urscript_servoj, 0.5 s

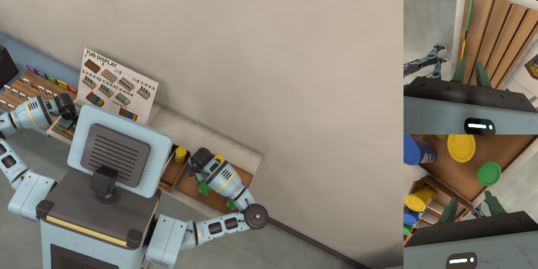R joints 116 64 -81 130 -84 97 -68, 386 -274 984, 1 0 -100, -72 -70 0, 63. L joints 119 69 -93 113 -90 89 -56, 452 364 939, 1 0 -100, 99 -16 1, 24. Torso joints 413. Base. Camera -170 -263 2335, 50 2 -86, 28 -95 14
servoj([2.0278, 1.1200, -1.4078, 2.2647, -1.4725, 1.6977, -1.1917]) # right
rq_move(109) # right
servoj([2.0713, 1.2110, -1.6203, 1.9693, -1.5632, 1.5553, -0.9742]) # left
rq_move(199) # left
set_torso([0.413])
set_base([0.000, 0.000, 0.0000])

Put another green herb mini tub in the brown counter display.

servoj([1.9678, 1.3170, -1.4085, 2.2900, -1.5135, 1.6654, -1.1832]) # right
set_base([0.000, 0.000, 0.0003])
